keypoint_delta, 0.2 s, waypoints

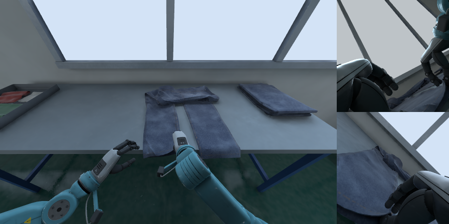R 37 443 295, -2 93 37, -6 -37 93, 14, tips 15 32 124, 21 61 126, 4 62 125. L -136 412 233, 58 55 60, -25 82 -52, 41, tips 15 -19 124, 21 -75 126, 4 -75 126. Base. Head 0 40. Camera 464, 0 64 77, 100 0 0

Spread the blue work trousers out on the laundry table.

R500501497500497509501503494t500504500i500494500m500496500 L500500500499504498501496502t500500500i500500500m500500500 B500500500
